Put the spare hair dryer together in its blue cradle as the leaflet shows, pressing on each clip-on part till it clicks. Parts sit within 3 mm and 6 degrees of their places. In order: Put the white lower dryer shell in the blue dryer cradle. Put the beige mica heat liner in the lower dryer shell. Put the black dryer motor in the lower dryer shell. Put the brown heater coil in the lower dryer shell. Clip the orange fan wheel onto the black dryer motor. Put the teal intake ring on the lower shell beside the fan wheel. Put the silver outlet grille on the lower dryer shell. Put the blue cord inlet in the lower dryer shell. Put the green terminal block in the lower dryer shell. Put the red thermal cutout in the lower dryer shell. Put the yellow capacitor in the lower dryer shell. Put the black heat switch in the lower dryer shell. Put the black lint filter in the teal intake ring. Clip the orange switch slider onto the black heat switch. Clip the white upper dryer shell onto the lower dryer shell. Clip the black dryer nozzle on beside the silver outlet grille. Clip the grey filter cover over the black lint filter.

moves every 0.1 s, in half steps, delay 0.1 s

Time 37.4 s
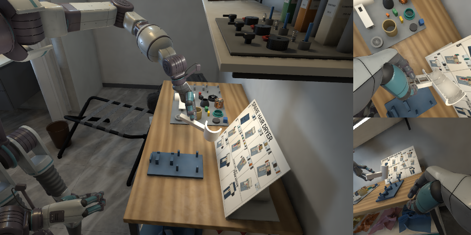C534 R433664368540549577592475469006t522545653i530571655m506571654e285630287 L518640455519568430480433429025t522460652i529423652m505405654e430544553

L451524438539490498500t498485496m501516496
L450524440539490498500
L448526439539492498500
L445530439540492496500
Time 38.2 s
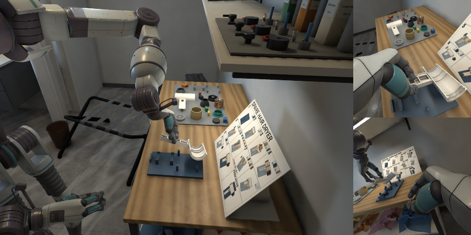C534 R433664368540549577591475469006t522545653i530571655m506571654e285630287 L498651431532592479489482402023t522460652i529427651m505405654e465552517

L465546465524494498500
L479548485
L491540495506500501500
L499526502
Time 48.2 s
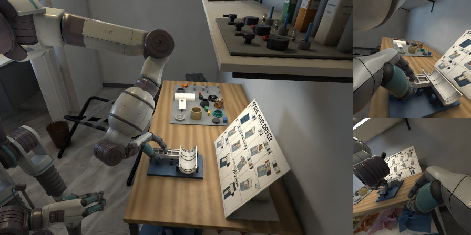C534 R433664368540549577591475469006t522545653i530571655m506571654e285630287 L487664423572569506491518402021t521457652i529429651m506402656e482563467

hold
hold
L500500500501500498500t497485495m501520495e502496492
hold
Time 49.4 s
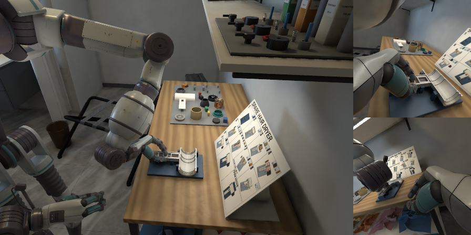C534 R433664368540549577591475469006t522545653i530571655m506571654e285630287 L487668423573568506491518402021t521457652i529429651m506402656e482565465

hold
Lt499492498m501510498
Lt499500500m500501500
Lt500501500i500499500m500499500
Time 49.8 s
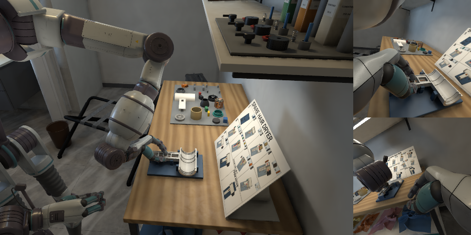C534 R433664368540549577591475469006t522545653i530571655m506571654e285630287 L487668423573568506491518402022t521457652i529429651m506402656e482565465

hold
Lt500501500i500498500m500499500
Li500498500
Lt499506500i500494501m500496500
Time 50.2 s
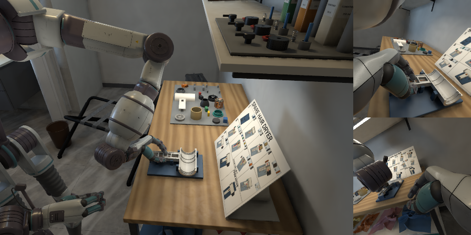C534 R433664368540549577591475469006t522545653i530571655m506571654e285630287 L487668423573568506491518402025t521459653i529427651m506400656e482566465

Lt500516500i500487502m500494498
Lt500516500i500486502m500496498
Lt501511500i500488502m500500498
Lm500503500
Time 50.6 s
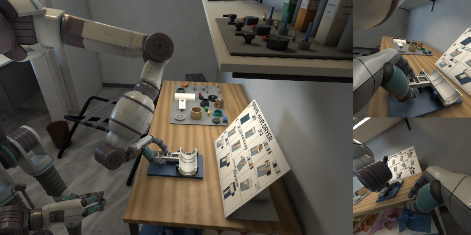C534 R433664368540549577591475469006t522545653i530571655m506571654e285630287 L487668423573568506491519402046t521472653i529416653m506395655e482566465

Li501496501m500504500
Lm500504500
Li501497501m500503500
hold
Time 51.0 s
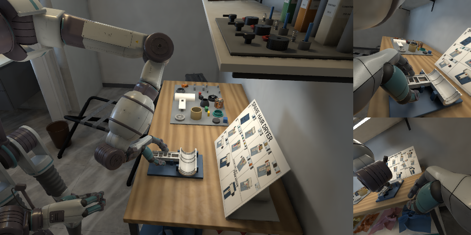C534 R433664368540549577591475469006t522545653i530571655m506571654e285630287 L487668423573568506491519402052t521476653i530409654m506399654e482566464

Lm500502500
hold
Li499501500
hold
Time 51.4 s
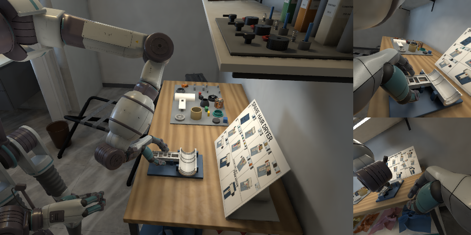C534 R433664368540549577591475469006t522545653i530571655m506571654e285630287 L487668423573568506491519402052t521476653i530407655m506400654e482566465

hold
Lm500502500
hold
hold
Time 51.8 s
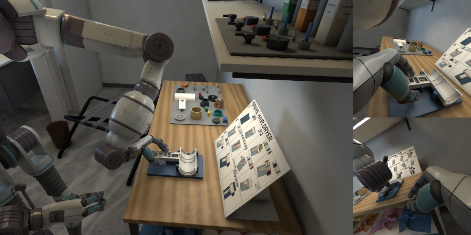C534 R433664368540549577591475469006t522545653i530571655m506571654e285630287 L487668423573568506491519402051t521476653i529408655m506401654e482566465

hold
hold
hold
hold
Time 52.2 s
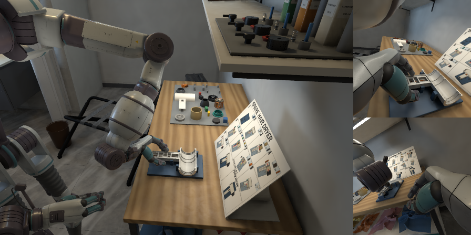C534 R433664368540549577591475469006t522545653i530571655m506571654e285630287 L487668423573568506491519402051t521476653i529408655m506401655e482566465

hold
hold
hold
hold
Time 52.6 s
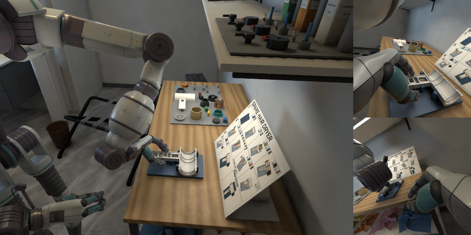C534 R433664368540549577591475469006t522545653i530571655m506571654e285630287 L487668423573568506491519402051t521476653i529408655m506401655e482566465

hold
hold
hold
hold
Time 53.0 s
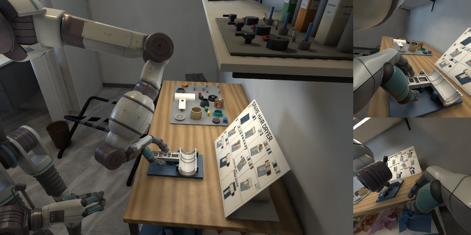C534 R433664368540549577591475469006t522545653i530571655m506571654e285630287 L487668423573568506491519402051t521476653i529408655m506401655e482566465

hold
hold
hold
hold
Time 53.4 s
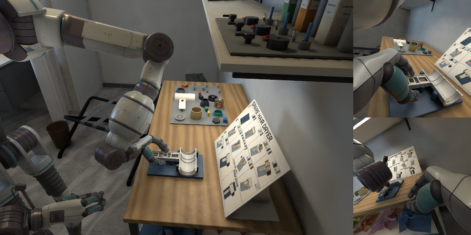C534 R433664368540549577591475469006t522545653i530571655m506571654e285630287 L487668423573568506491519402051t521476653i529408655m506401655e482566465

hold
hold
hold
Lm500502499
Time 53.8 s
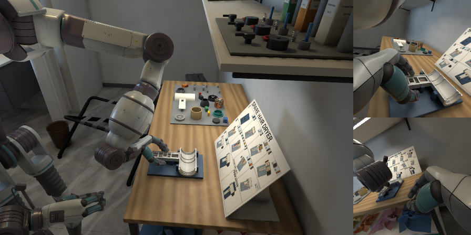C534 R433664368540549577591475469006t522545653i530571655m506571654e285630287 L487668423573568506491519402051t521476653i529408655m506401655e482566465

hold
hold
hold
Lm500502500
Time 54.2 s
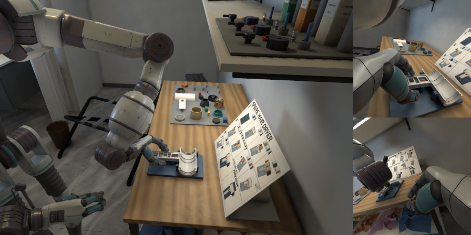C534 R433664368540549577591475469006t522545653i530571655m506571654e285630287 L487668423573568506491519402051t521476653i529408655m506401654e482566465

hold
hold
hold
hold
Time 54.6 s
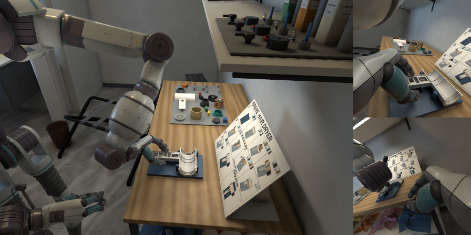C534 R433664368540549577591475469006t522545653i530571655m506571654e285630287 L487668423573568506491519402051t521476653i529408655m506401654e482566465

hold
hold
hold
hold
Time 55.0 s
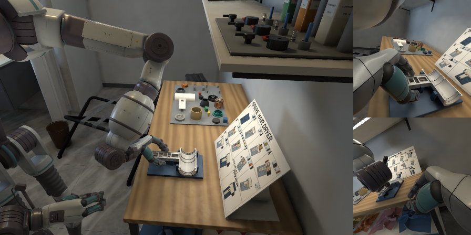C534 R433664368540549577591475469006t522545653i530571655m506571654e285630287 L487668423573568506491519402051t521476653i529408655m506401654e482566465

hold
L500492500
L500478500
L498460499e507466504
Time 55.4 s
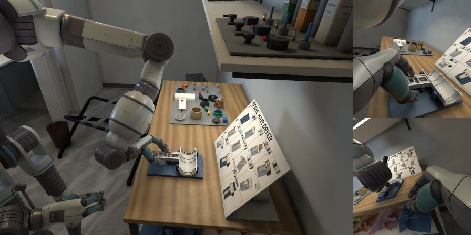C534 R433664368540549577591475469006t522545653i530571655m506571654e285630287 L487668423573568506491519402051t521476653i529408655m506401654e482565465

L498444499e511448497
L501440498500500500500e510440495
L500444500e508444495
L500460500e505460496
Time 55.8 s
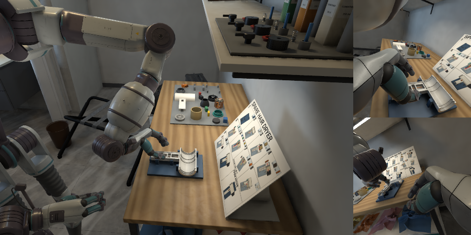C534 R433664368540549577591475469006t522545653i530571655m506571654e285630287 L487657423573568506491518402050t521476653i529408655m506403654e484556465

L500482500m500502501e502482497
hold
Lm500503500
Lm500503500
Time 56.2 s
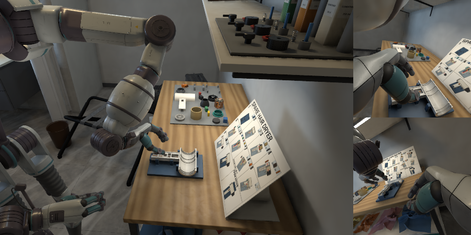C534 R433664368540549577591475469006t522545653i530571655m506571654e285630287 L487652423573568506491518402050t521476653i529408655m506404655e484550464

Lt500501501i500498500m500503499
Lt500509502i499489502m500514493
Lt500522502i496479502m501531474
Lt500527500i493469498m502536451
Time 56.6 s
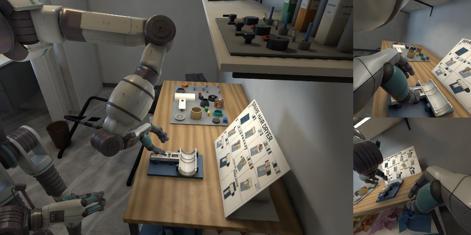C534 R433664368540549577591475469006t522545653i530571655m506571654e285630287 L487652423573568506491518402051t521479654i529405655m506410653e484550464

Lt500527498i493474496m502524454
Lt500518497i496484496m501508471
Lm501502489
Lm501501493
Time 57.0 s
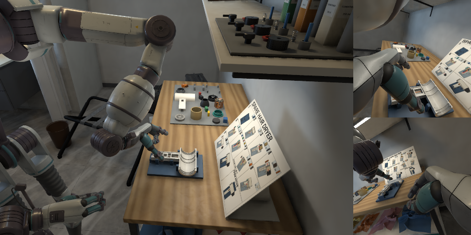C534 R433664368540549577591475469006t522545653i530571655m506571654e285630287 L487652423573568506491518402081t521510653i522372653m508446601e484550464

Lm500500494
Lm500499496
L502492504t500498501i499510502
L507474509496498502500t500494501i500513502
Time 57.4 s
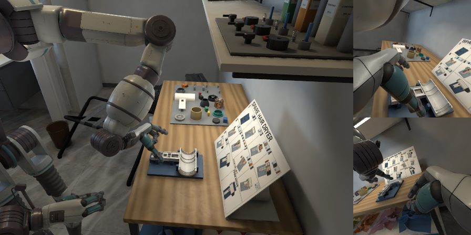C534 R433664368540549577591475469006t522545653i530571655m506571654e285630287 L487652423573568506491518402085t521513652i522371653m508446593e484550464

L515464521491494507500t500491501i500515501
L530466544484486511500t500489501i500512500
L541480560479480515500t500489501i500505500
L548494568476476516500i500503500
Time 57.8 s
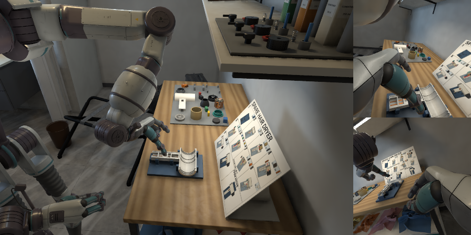C534 R433664368540549577591475469006t522545653i530571655m506571654e285630286 L491646428570572505495512401068t521505654i521388654m508446593e483543475

L548508568477472514500t500496498
L545518569479468511500t500499499
L542524567484466507500t500498499i500501500e473500568
L539526568489466503500t500499500i500502500e478508548
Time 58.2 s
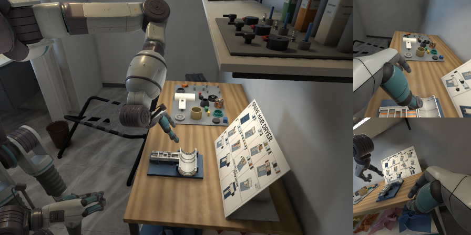C534 R433664368540549577592475469006t522545653i530571655m506571654e285630286 L500647442561579506515496401058t521497653i521391654m508446593e476539498

L535526570494464499500t500495500i500505500m500500499e482510538
L531524572498462496500t500497500i500500501m499500500
L529520573504462493500i500499500m500500501
L523518574509464493500m500500501
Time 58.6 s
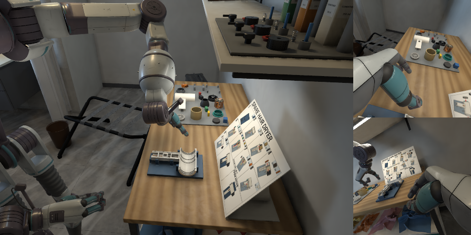C534 R433664368540549577591475469006t522545653i530571655m506571654e285630287 L507653458558580518541491409053t521493653i521394655m508446592e472541506

L520514575511464493500
L520510575515464490500i500499500
L518512576517466491500e501514498
L518512576517468491500e502514497
